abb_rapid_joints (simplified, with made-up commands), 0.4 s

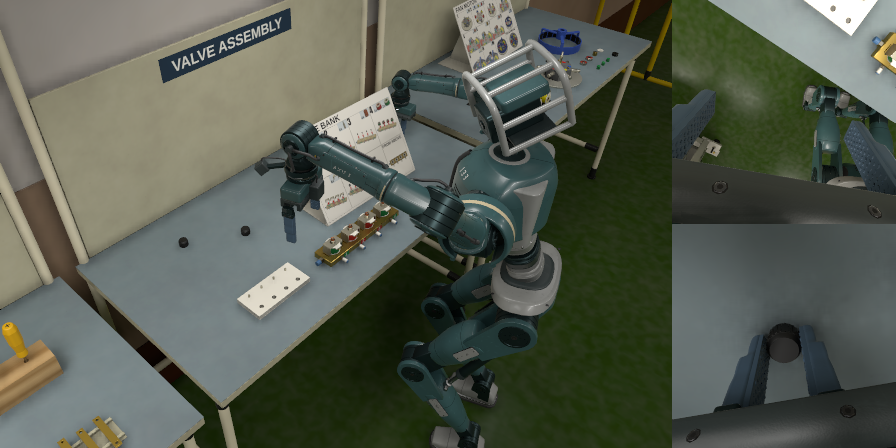R joints 75 69 -78 70 86 -86 -80, 476 -524 840, 0 1 -100, 99 -15 0, 27. L joints -9 136 19 79 134 -102 6, 395 427 1188, 0 0 -100, 0 -100 0, 110. Torso joints 323. Base. Camera -59 1302 2039, 30 -69 -66, -92 -40 0
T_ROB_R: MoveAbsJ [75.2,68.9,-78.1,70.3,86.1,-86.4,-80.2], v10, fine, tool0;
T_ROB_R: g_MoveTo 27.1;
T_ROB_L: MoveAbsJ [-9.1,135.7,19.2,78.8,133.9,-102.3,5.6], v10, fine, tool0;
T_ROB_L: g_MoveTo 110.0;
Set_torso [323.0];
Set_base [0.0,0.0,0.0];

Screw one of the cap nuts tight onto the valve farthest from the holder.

T_ROB_R: MoveAbsJ [77.9,74.7,-75.8,82.0,86.9,-92.0,-79.3], v150, fine, tool0;
T_ROB_R: g_MoveTo 20.6;
T_ROB_L: MoveAbsJ [-9.0,135.7,19.2,78.8,133.9,-102.3,5.6], v10, fine, tool0;
Set_base [0.1,0.1,0.0];
